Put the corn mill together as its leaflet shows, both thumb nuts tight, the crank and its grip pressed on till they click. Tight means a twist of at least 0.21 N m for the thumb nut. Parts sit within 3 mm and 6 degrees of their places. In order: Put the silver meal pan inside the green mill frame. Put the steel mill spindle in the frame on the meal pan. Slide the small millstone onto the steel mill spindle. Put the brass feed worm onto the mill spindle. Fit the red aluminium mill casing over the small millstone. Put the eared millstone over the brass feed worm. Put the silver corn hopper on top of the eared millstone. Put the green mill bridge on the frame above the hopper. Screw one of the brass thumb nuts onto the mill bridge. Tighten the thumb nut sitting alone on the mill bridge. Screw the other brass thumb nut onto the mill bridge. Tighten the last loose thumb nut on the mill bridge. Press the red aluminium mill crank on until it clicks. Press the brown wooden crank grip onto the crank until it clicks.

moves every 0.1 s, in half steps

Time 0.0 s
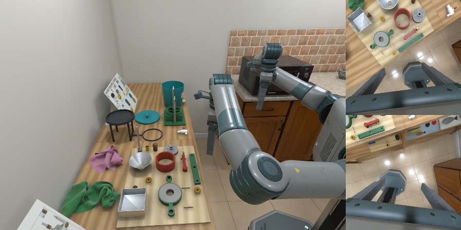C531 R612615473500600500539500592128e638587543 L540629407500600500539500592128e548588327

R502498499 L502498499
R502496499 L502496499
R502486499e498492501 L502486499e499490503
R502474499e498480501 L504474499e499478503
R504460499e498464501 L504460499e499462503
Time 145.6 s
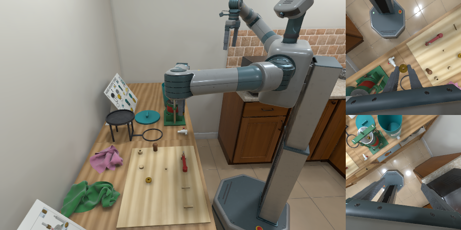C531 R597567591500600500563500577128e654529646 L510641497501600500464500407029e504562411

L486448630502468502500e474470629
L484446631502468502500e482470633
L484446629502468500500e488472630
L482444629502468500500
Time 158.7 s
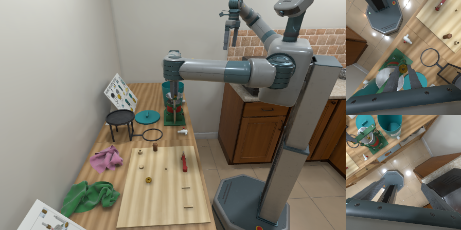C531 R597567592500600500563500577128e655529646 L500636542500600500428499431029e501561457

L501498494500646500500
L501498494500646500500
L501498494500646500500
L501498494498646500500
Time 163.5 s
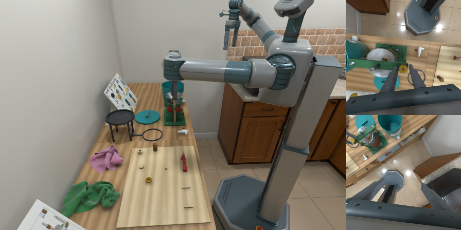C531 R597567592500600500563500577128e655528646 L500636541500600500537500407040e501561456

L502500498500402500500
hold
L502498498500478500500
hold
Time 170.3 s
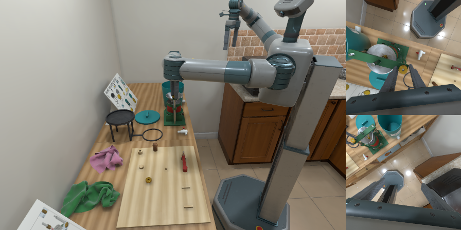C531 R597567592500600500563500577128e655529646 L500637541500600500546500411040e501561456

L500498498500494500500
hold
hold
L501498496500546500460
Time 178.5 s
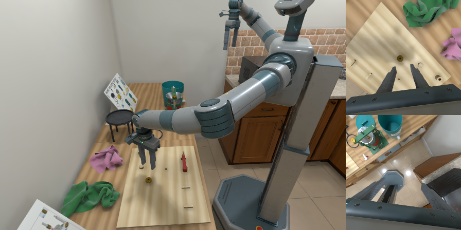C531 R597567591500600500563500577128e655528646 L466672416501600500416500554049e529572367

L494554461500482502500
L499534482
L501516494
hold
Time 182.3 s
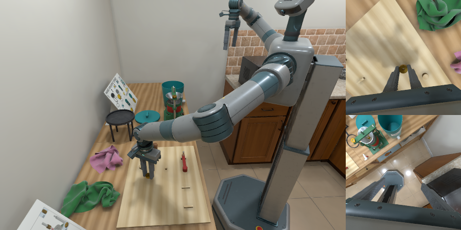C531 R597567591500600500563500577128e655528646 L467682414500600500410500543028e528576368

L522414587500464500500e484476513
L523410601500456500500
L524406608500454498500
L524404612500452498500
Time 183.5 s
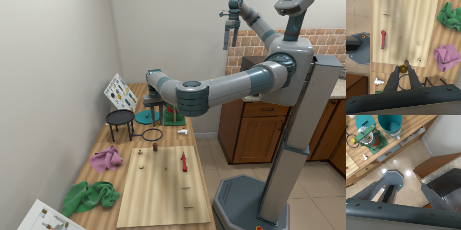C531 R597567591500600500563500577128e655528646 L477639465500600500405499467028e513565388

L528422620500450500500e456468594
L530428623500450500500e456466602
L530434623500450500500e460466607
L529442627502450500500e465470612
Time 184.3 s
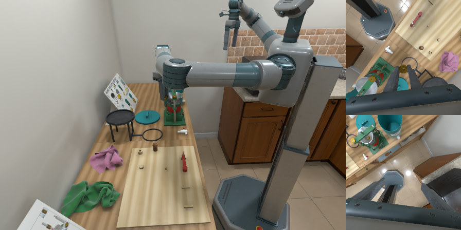C531 R597567591500600500563500577128e655529646 L486621507500600500438500422028e502555423

L531482641500452500500
L531488641500452500500
L531492639502450500500
L532494637502450502500
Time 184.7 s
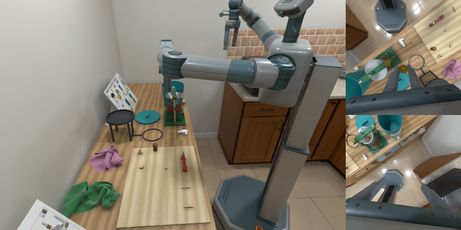C531 R597567592500600500563500577128e655529646 L490619530501600499462499408028e501554445

L531498639502452502500
L531498641502452502500e526492644
L529500643502452500500
L529504643502452500500
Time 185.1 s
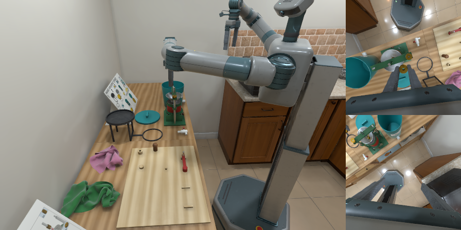C531 R597567592500600500563500577128e655528646 L495618553501600499488499401028e504552468

L529512643502452502500
L529520639502452502500
L529526631502454502500
L524534610502460502500
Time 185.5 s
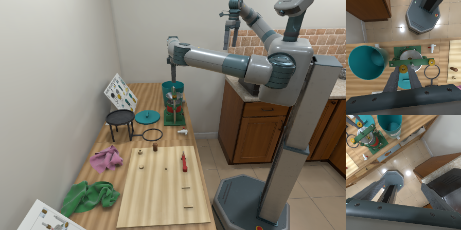C531 R597567592500600500563500577128e655528646 L500621576501600499515499401028e514554492

L519540582502470502500
L512542551502482502500
L504540523
L501528506
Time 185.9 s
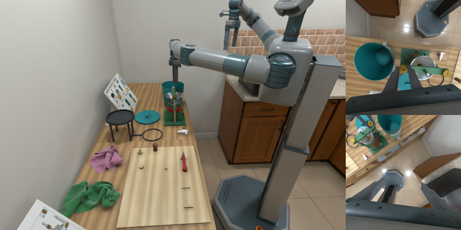C531 R597567592500600500563500577128e655528646 L502628588501600499529499404028e521558504

L500514498502498500500
hold
hold
hold
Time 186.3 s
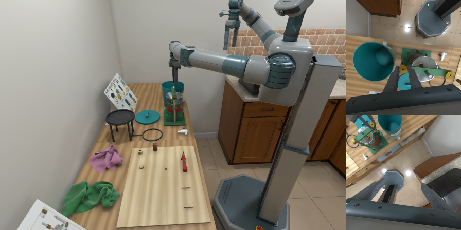C531 R597567592500600500563500577128e655528646 L502630588500600500529500404028e521560504

hold
hold
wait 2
L501498494
L501498492
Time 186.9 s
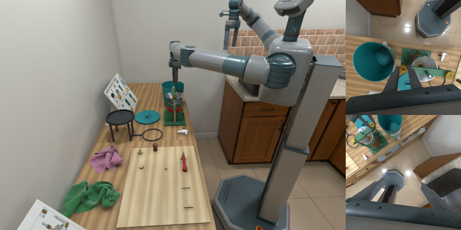C531 R597567592500600500563500577128e655528646 L502630588500600500529500404028e521560504

hold
hold
L501498494
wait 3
L499498496
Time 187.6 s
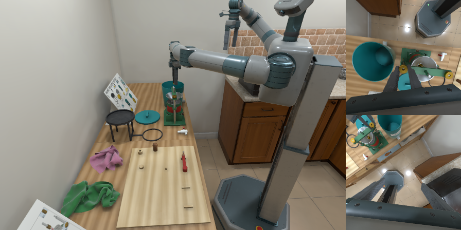C531 R597567592500600500563500577128e655528646 L502631587500600500529500404028e521560503

L495500495
L491502492
L489502492
L487502492
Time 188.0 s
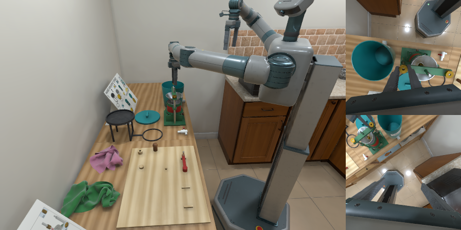C531 R597567592500600500563500577128e655528646 L501631587500600500529500404028e521560503

L487502492
L487502492
L491502494
L495504495
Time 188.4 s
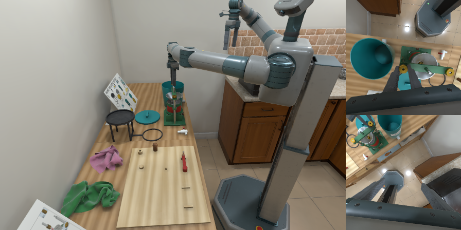C531 R597567592500600500563500577128e655528646 L498632586501600500529500404028e521561503

L501506496
L503508496
L502508498
L502508498
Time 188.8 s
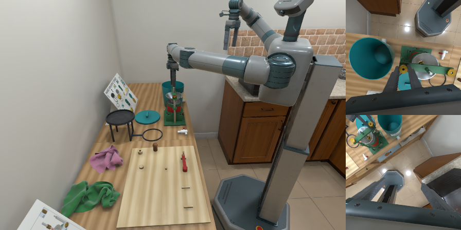C531 R597567592500600500563500577128e655528646 L498633586500600500529500404028e521562503

L502510498
L501512496
hold
hold
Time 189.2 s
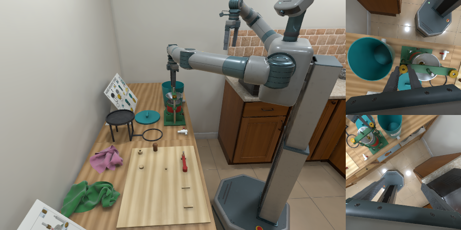C531 R597567592500600500563500577128e655528646 L498635587500600500529500404028e521563504

hold
L501498496500542500500
L501498496500584502500
L501498496500618502500
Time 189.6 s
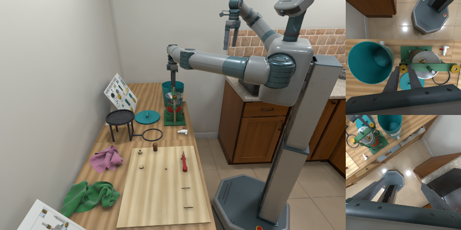C531 R597567592500600500563500577128e655528646 L498636587500600500511500401028e521563504

L501498496500630500500
L501498496500634500500
L500498498500634500500
L503498496500636500500
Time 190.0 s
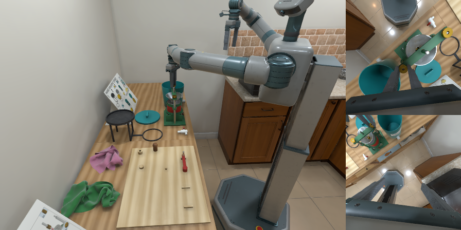C531 R597567592500600500563500577128e655528646 L498636587500600500442500419028e521563504

L503498496500636500500
L503498496500636500500
L503498496500636500500
L503498496500636500500
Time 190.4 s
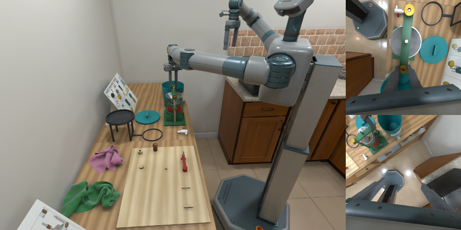C531 R597567592500600500563500577128e655528646 L498636587500600500402500482028e521564504

L503498496500636500500
L503498496500634500500
L503498496500634500500
L503498496500636500500
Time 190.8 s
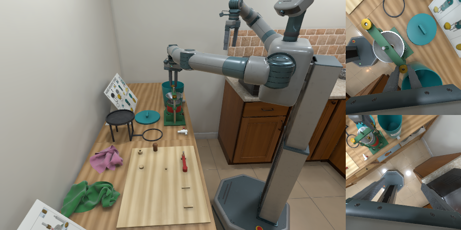C531 R597567592500600500563500577128e655528646 L499636587500600500416500554028e521564504

L503498496500636500500
L503498494500636500500
L503498494500636500500
L503498494500636500500
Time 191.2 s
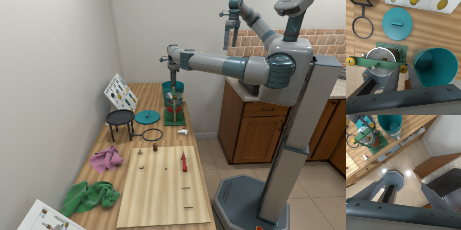C531 R597567592500600500563500577128e655528646 L499636587500600500477500597028e521564504

L503498494500636500500
L503498494500636500500
L503498494500636500500
L501498494500636500500
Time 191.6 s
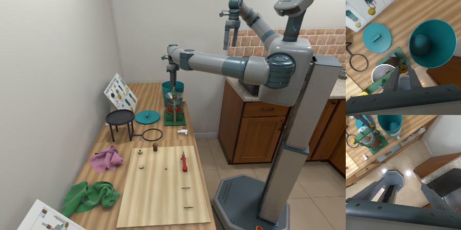C531 R597567592500600500563500577128e655528646 L499636587500600500551500586028e521564503

L501498494500628500500
L501498494500594500500
hold
hold
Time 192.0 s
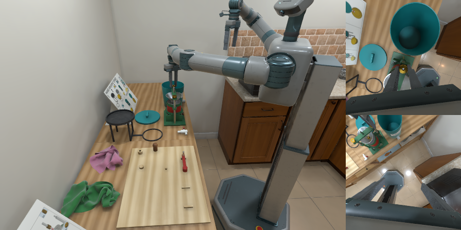C531 R597567592500600500563500577128e655528646 L499636587500600500590500545028e521564503

hold
hold
hold
L503498494500454500515
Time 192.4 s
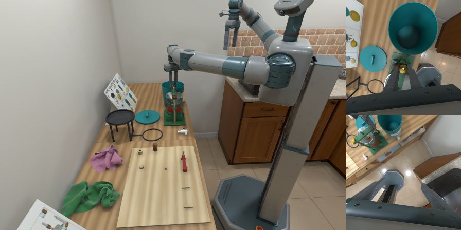C531 R597567592500600500563500577128e655528646 L499636587500600500591500542028e521564503

L503498494500408500512
L501498496500374500500
L501496496500360500500
L501498496500356500500
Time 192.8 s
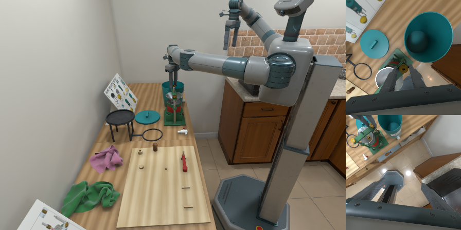C531 R597567591500600500563500577128e655528646 L499636586500600500553500585040e521564504

L503498496502354500500
L503498496502354500500
L503496496502354500500
L501496496500354500500
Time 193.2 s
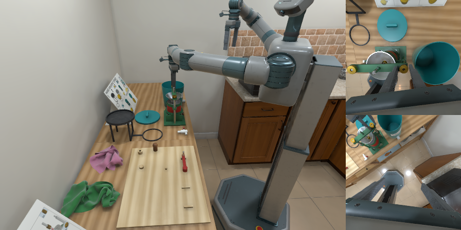C531 R597567592500600500563500577128e655528646 L499636586499600500474500596040e521564503

L501498496500354500500
L503498496500354500500
L503498496502354500500
L503498496502354500500
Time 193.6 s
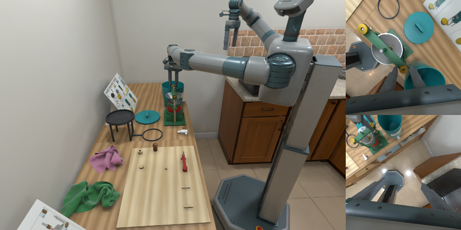C531 R597567592500600500563500577128e655528646 L499636586500600499411500546040e521564504

L501498496502354500500
L503498496500354500500
L501498496500354500500
L503498496500354500500
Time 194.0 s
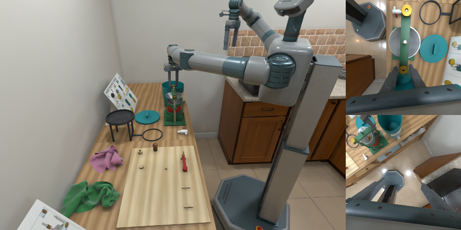C531 R597567592500600500563500577128e655528646 L498636586500600499406500467040e521564504

L501498496500354500500
L501498496500354500500
L501498496500354500500
L503498496500354500500
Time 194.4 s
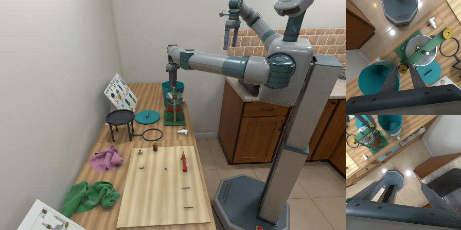C531 R597567592500600500563500577128e655528646 L498636586501600499460500408040e521564504

L503496496500354502500
L503496496500354502500
L501498496500354502500
L501498496502354500500
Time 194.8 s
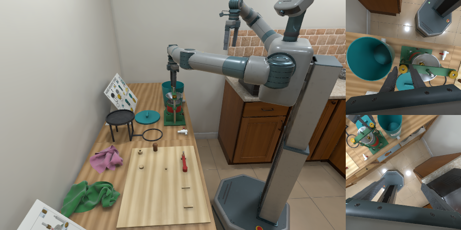C531 R597567592500600500563500577128e655528646 L498636586500600500540500408040e521563504

L501498496502362500500
L501498496500400500500
L503498496500444500500
hold
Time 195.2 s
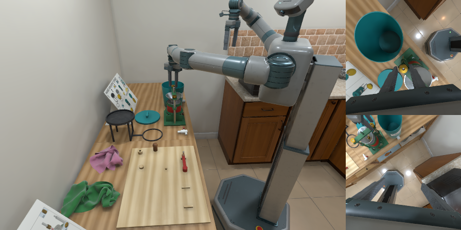C531 R597567592500600500563500577128e655528646 L498636586500600500586500448040e521563504

hold
hold
hold
L501498496500546500460
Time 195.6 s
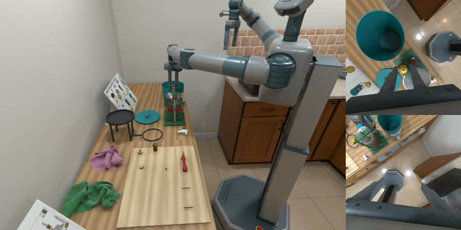C531 R597567592500600500563500577128e655528646 L499636586500600500587500451040e521563504

L503498496500592500500
L503498496500626500500
L503498496500640500500
L505498497500644500500
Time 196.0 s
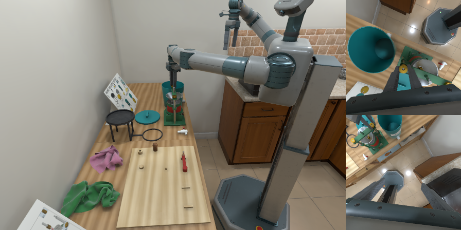C531 R597567592500600500563500577128e655528646 L498636586500600500546500411028e521563504

L505498497500646500500
L505498497500646500500
L505498495500646500500
L505498495500646500500
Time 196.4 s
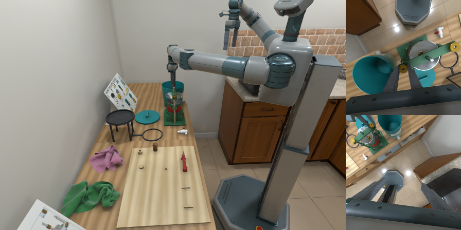C531 R597567592500600500563500577128e655528646 L498636587500600500466500406028e521563503

L503498494498646500500
L503498494498646500500
L503500494498646500500
L503500494498646500500
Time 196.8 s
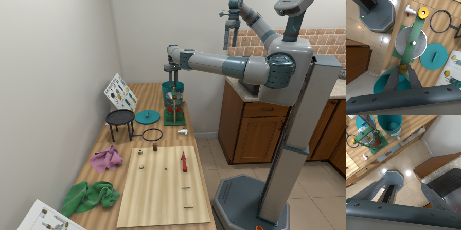C531 R597567592500600500563500577128e655528646 L498636587500600500408500460028e521564503

L503498494498646500500
L501498494500648500500
L501498496500648500500
L501498496500646500500
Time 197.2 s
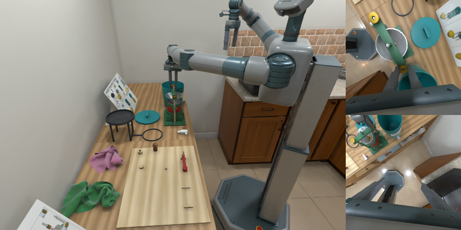C531 R597567592500600500563500577128e655528646 L499636587500600500409500541028e521564504

L501498496500646500500
L501498496500646500500
L501498496500646500500
L501498496500646500500
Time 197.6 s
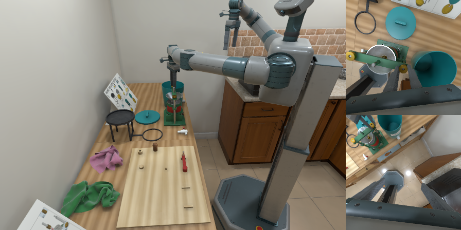C531 R597567592500600500563500577128e655528646 L499636587500600500468500595028e521564504

L501498496500646502500
L499498496500646502500
L499498496500646500500
L501498496500646500500
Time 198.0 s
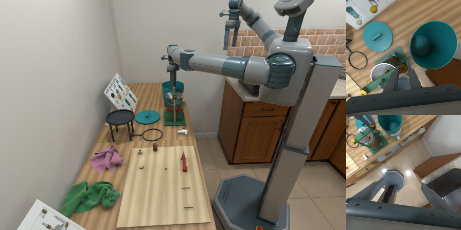C531 R597567592500600500563500577128e655528646 L499636587500600500547500588028e521565504

L501498496500640500500
L500498498500602500500
hold
hold
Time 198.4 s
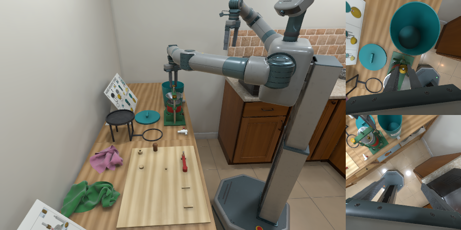C531 R597567591500600500563500577128e655528646 L499636586500600500590500544028e521565504

hold
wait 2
L501498496
hold
hold
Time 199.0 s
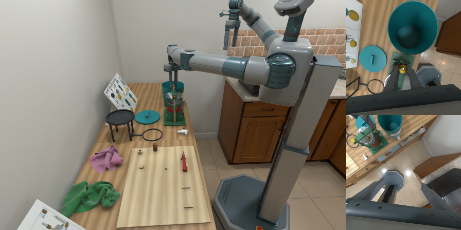C531 R597567592500600500563500577128e655528646 L499636586500600500591500541028e521565504

hold
L503498496500500500500
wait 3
L503498496502460502514
L503498496502418502512
L503498496502384502500
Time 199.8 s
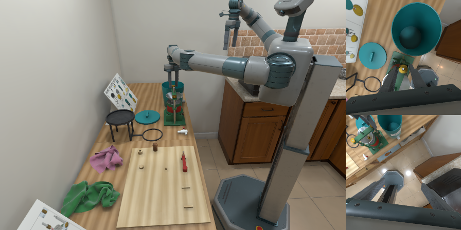C531 R597567592500600500563500577128e655528646 L499636586500600500582500557040e521565504

L500498498500368500500
L501498496500362500500
L503498496500358500500
L503498494502358500500
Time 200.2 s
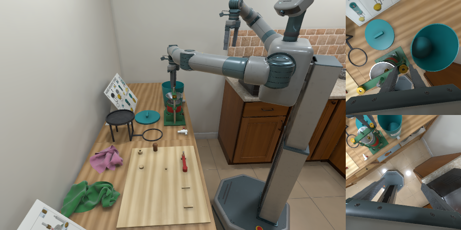C531 R597567592500600500563500577128e655528646 L499636587499600500521500598040e521564504

L503498494502356500500
L501498494502356500500
L501496496502356500500
L501496496500356500500
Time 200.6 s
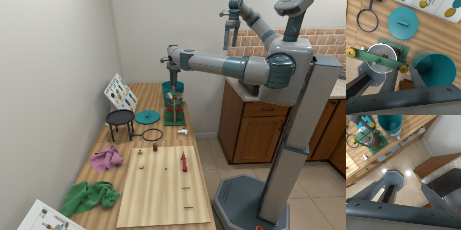C531 R597567592500600500563500577128e655528646 L499636586499600500444500583040e521564503

L501498496500358500500
L503498496500358500500
L503498496502358500500
L501498496502356500500
